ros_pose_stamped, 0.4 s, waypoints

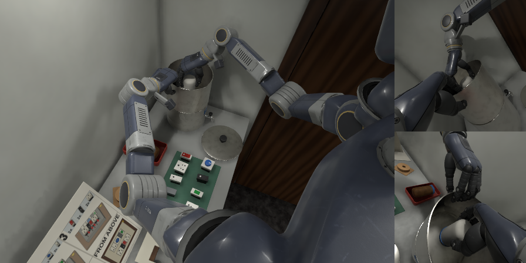R 640 -213 942, -1 0 -100, 61 79 0, 43, tips 16 18 124, 21 75 125, 4 78 126, -13 71 121, -28 72 109. L 627 -128 970, 15 -44 -89, -29 84 -46, 5, tips 15 -37 125, 21 -56 126, 4 -57 125, -12 -68 122, -28 -81 109. Base. Camera 100 284 1638, 40 -43 -81, -64 -76 9
right_pose: {position: {x: 0.6405, y: -0.2129, z: 0.9418}, orientation: {x: -0.323, y: -0.946, z: 0.000, w: 0.004}}
right_gripper: {position: 0.0433}
right_thumb: {thumb_x: 0.0157, thumb_y: 0.0181, thumb_z: 0.1243}
right_index: {index_x: 0.0211, index_y: 0.0750, index_z: 0.1254}
right_middle: {middle_x: 0.0037, middle_y: 0.0778, middle_z: 0.1257}
right_ring: {ring_x: -0.0129, ring_y: 0.0713, ring_z: 0.1215}
right_little: {little_x: -0.0279, little_y: 0.0720, little_z: 0.1091}
left_pose: {position: {x: 0.6267, y: -0.1284, z: 0.9705}, orientation: {x: -0.162, y: 0.958, z: -0.235, w: 0.040}}
left_gripper: {position: 0.0048}
left_thumb: {thumb_x: 0.0154, thumb_y: -0.0367, thumb_z: 0.1248}
left_index: {index_x: 0.0208, index_y: -0.0557, index_z: 0.1262}
left_middle: {middle_x: 0.0043, middle_y: -0.0573, middle_z: 0.1253}
left_ring: {ring_x: -0.0125, ring_y: -0.0684, ring_z: 0.1219}
left_little: {little_x: -0.0278, little_y: -0.0814, little_z: 0.1094}
base: {forward: 0.0000, left: 0.0000, turn_left: 0.000}

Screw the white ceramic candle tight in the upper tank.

right_pose: {position: {x: 0.6410, y: -0.2125, z: 0.9419}, orientation: {x: -0.323, y: -0.946, z: 0.000, w: 0.004}}
right_gripper: {position: 0.0287}
right_thumb: {thumb_x: 0.0168, thumb_y: 0.0470, thumb_z: 0.1169}
right_index: {index_x: 0.0203, index_y: 0.0569, index_z: 0.1214}
right_middle: {middle_x: 0.0040, middle_y: 0.0648, middle_z: 0.1227}
right_ring: {ring_x: -0.0124, ring_y: 0.0674, ring_z: 0.1208}
right_little: {little_x: -0.0278, little_y: 0.0707, little_z: 0.1091}
left_pose: {position: {x: 0.6268, y: -0.1280, z: 0.9702}, orientation: {x: -0.162, y: 0.957, z: -0.236, w: 0.040}}
left_gripper: {position: 0.0000}
left_thumb: {thumb_x: 0.0192, thumb_y: -0.0654, thumb_z: 0.1101}
left_index: {index_x: 0.0195, index_y: -0.0358, index_z: 0.1183}
left_middle: {middle_x: 0.0043, middle_y: -0.0460, middle_z: 0.1214}
left_ring: {ring_x: -0.0125, ring_y: -0.0637, ring_z: 0.1204}
left_little: {little_x: -0.0279, little_y: -0.0812, little_z: 0.1094}
base: {forward: 0.0000, left: 0.0001, turn_left: 0.000}
